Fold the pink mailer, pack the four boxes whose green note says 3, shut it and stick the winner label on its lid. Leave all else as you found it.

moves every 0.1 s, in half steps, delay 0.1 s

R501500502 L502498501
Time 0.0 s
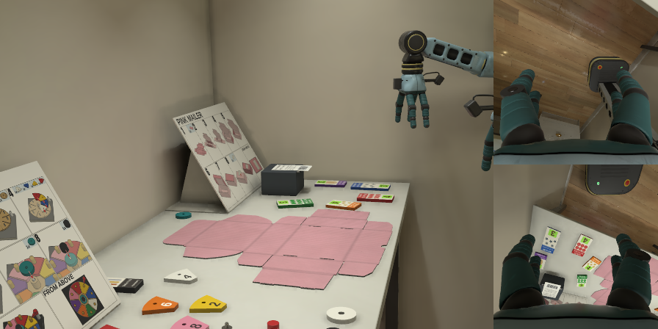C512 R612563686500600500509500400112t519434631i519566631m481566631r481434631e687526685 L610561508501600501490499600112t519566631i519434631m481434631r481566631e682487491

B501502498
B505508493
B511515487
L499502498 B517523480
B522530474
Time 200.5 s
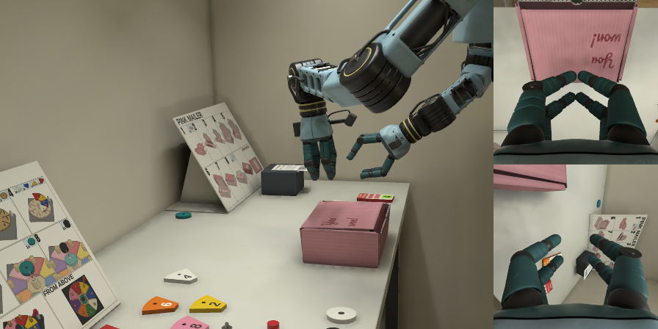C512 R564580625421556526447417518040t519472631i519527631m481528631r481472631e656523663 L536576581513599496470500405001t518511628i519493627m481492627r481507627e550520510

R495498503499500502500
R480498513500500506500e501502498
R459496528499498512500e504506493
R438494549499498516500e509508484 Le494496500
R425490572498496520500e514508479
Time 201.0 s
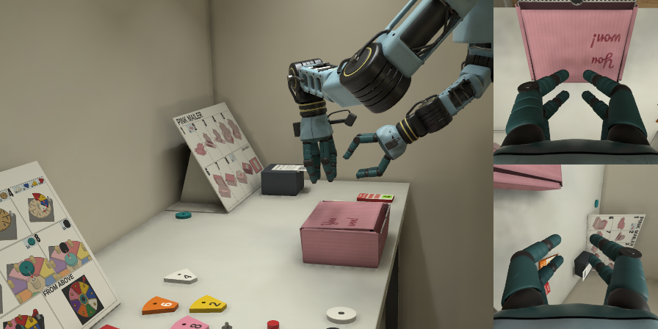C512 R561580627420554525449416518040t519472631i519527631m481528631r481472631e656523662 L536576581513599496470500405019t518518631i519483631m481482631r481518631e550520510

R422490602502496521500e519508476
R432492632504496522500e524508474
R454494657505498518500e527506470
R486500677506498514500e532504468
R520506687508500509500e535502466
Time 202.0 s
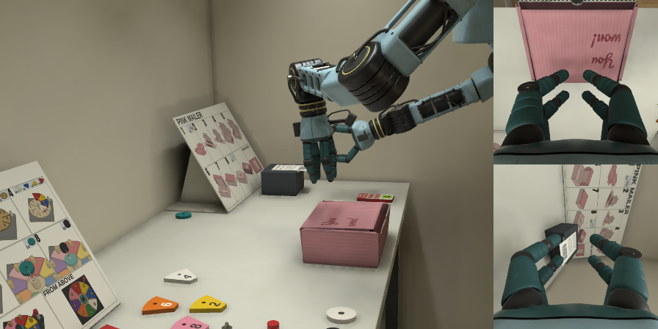C512 R555581688411538524463408512040t519472631i519528631m481528631r481472631e668525651 L536576581513599496470500405019t518518631i519483631m481482631r481518631e550519510

R557506554
R530504525
hold
hold
hold
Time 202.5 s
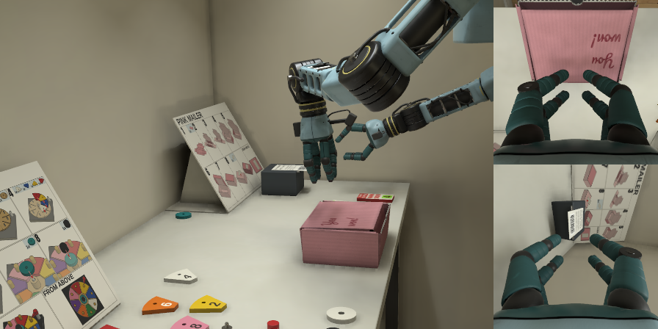C512 R566582701412541526461409512040t519472631i519528631m481528631r481472631e671524648 L536576581513599495470500405019t518518631i519483631m481482631r481518631e550519510

hold
hold
R501496496
hold
hold
hold
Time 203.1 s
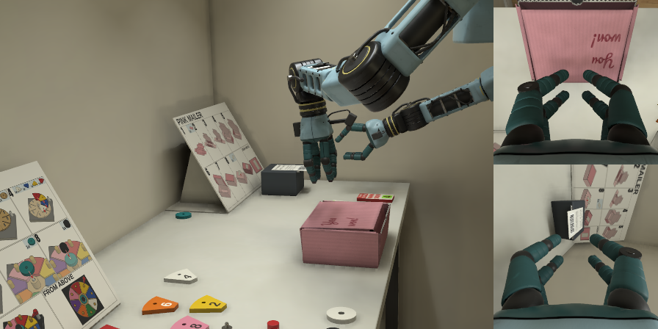C512 R566582700412541526461409512040t519472631i519528631m481528631r481472631e671524648 L536576581513599495470500405019t518518631i519483631m481482631r481518631e550519510

R487512502i500499500r500501500
R471526506501500502500t500504500i500494499m500494499r500506499
R457538510t499500500i500499500m500499500r500501500
R453542511503500505500t500504500i500493499m500493499r500507499
R462534510t500500501i500501500m500501500r500499500
R476522503t501500500i500502500
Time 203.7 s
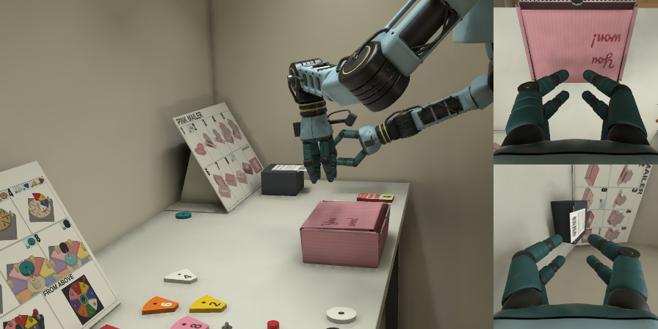C512 R560588702412539526463408511034t518474631i519524631m481525631r481475631e661530646 L536576581513599495470500405019t518518631i519483631m481482631r481518631e550519510

R490508499t500499500
hold
hold
hold
hold
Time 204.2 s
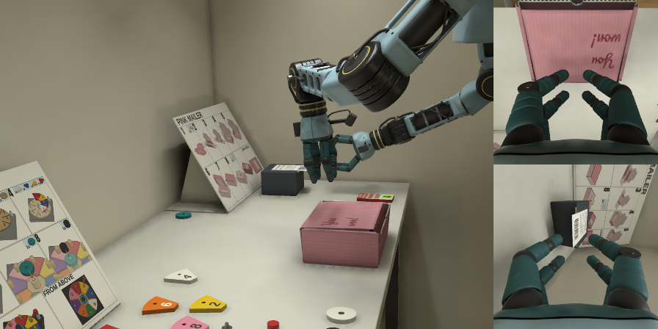C512 R557591703411538527464407511036t519474631i519526631m481526631r481474631e656532645 L536576581513599495470500405019t518518631i519483631m481482631r481518631e550519510

R487510502501500504500
R472524504503500511500t500504500i500496500m500497500r500503500
R452536509506500516500t500504499i500495499m500496499r500505499
R438540507505500518500t500504500i500496500m500496500r500504500
R436530506504500514500t500503500i500497500m500496500r500504500
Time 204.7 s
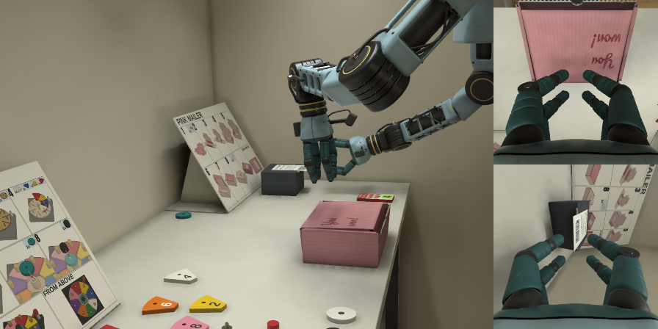C512 R553594704409533527469405509031t518477631i519523631m481524630r481476631e646535642 L536576581513599495470500405019t518518631i519483631m481482631r481518631e550519510

R444516505t500502500i500496500m500497500r500503500
R461506505501502502500i500499500m500498500r500501500
R476500505t500504499i500495499m500496499r500505499 L505498497
Rt500499500i500501500m500501500r500499500
R496498501t500503499i500495499m500496499r500504499
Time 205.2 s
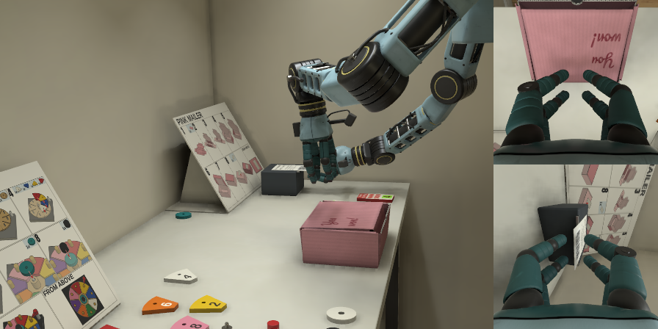C512 R541598706407525528476403507023t518480631i519519630m481519630r481481630e628534645 L536576581513599496470500405019t518518631i519483631m481482631r481518631e550519509

Rt500499501i500502501m500501501r500498501
Rt500503501i500497501m500498501r500503501
Rt500503501i500497501m500498501
Rt500505500i500496500m500496500r500504500
Rt500505500i500495500m500496500r500505500
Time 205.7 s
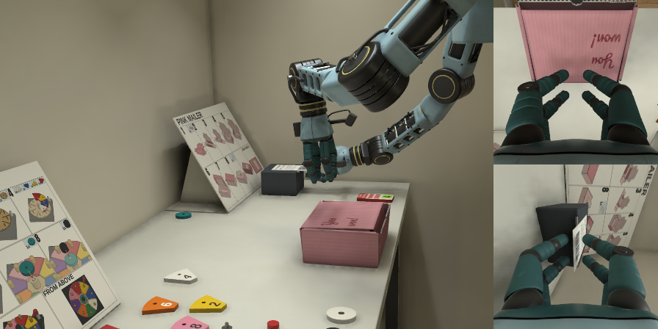C512 R540598706408526528475403507018t518483631i519516631m481518631r481483631e628534646 L536576581513599495470500405019t518518631i519483631m481482631r481518631e550519509

Rt500505500i500495500m500496500r500505500
Rt500505500i500495500m500496500r500505500
Rt500505500i500495500m500496500r500505500
Rt500505500i500495500m500496500r500505500
Rt500505500i500495500m500496500r500505500
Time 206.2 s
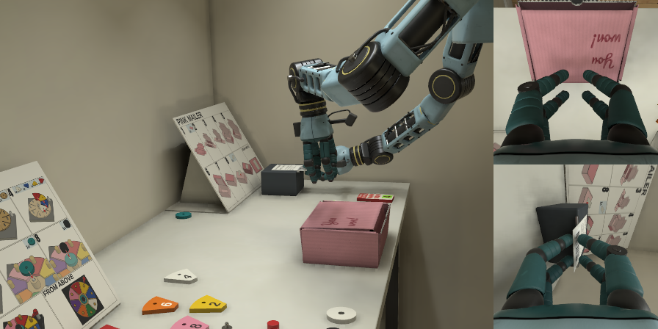C512 R541598706408526528475403507003t518491631i519510631m481512631r481490631e628534646 L536576581513599496470500405019t518518631i519483631m481482631r481518631e550519509

Ri500496500m500496500r500505500
Ri500500499m500496500
Ri500497499m500499500r500501500e505498512
Rt500506497i500490496m500494497r500507497e514494523
Rt500509495i500484493m500488494r500513493e520490533
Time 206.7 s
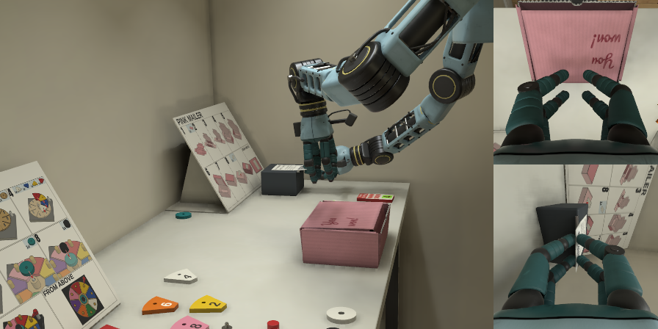C512 R541598706408526528475403507000t518494632i519509632m481508631r481494632e628534646 L536576581513599496470500405019t518518631i519483631m481482631r481518631e550519509

Rt500512494i500481490m500485492r500516491e518488537
Ri500482491e517486536
Rr500514492e512486537
Re510484536
Rt500510495e506484535
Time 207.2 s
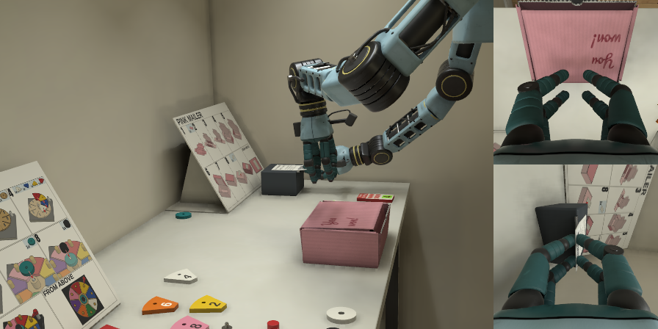C512 R540598707408526528475403507000t518495631i519507631m481507630r481495631e632532653 L536576581513599496470500405019t518518631i519483631m481482631r481518631e550519509

Re503482534
R501498496e498480535
Re496478534
Re492478533
Re489478532
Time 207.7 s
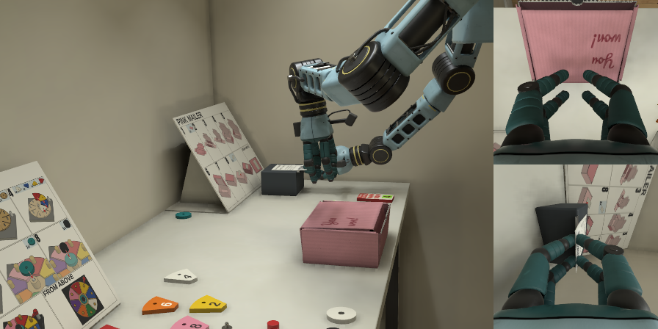C512 R540598706408526528475403507000t518495631i519507631m481507630r481495630e633528661 L536576581513599495470500405019t518518631i519483631m481482631r481518631e550519509

Re487478532
R505492497
R509484496
R532464491
R560444480
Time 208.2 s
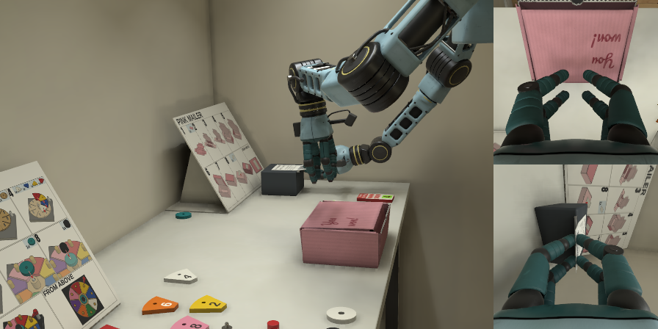C512 R540598706408526528475403507000t518495631i519507631m481507630r481495630e633524667 L535576581513599495470500405019t518518631i519483631m481482631r481518631e550519509

R576432460
R579434436
R564448410e597470495
R545464388
R528476375
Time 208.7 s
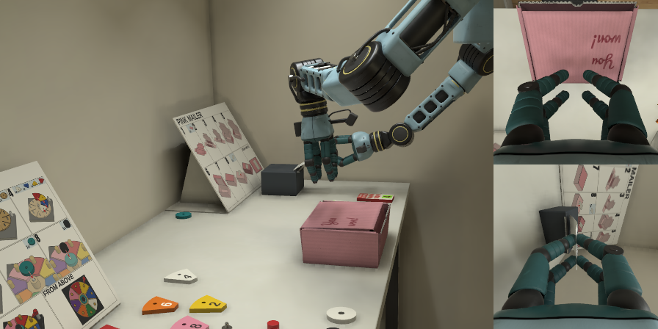C512 R555586697408527528474404508000t518495631i519507631m481507630r481495630e657516670 L536576581513599495470500405019t518518631i519483631m481482631r481518631e550519509

R519482370
R518484368
R516488365
R519492364499502502500e530524434
R518492366
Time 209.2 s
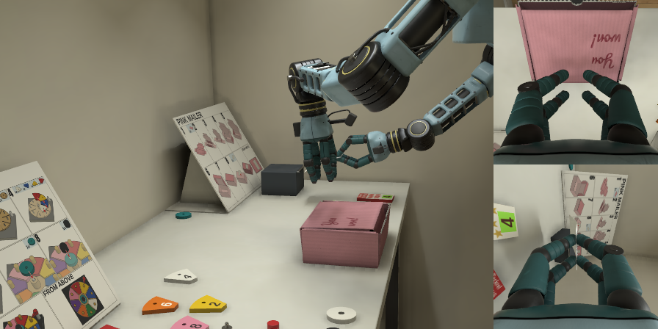C512 R560583669408527528474404508000t518495631i519507631m481507630r481495630e669519659 L536576581513599495470500405019t518518631i519483631m481482631r481518631e550519510

R518492366
R518492368
R518492368
R523492365
R521490364
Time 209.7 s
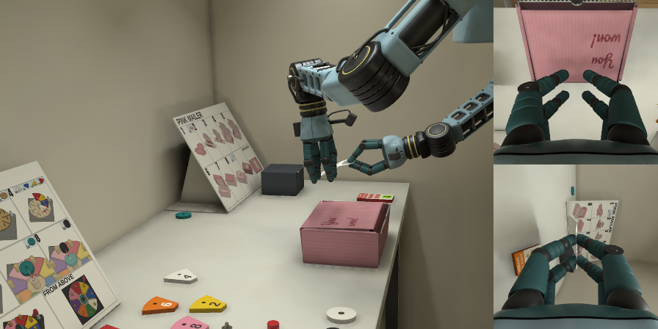C512 R564582640408527530475404508000t518495631i519507631m481507630r481495630e674524643 L536576581513599495470500405019t518518631i519483631m481482631r481518631e550519510

R519492364e500514429
R509494363499502502500e488518426
R501500363
R485502364500500500500
R474506367
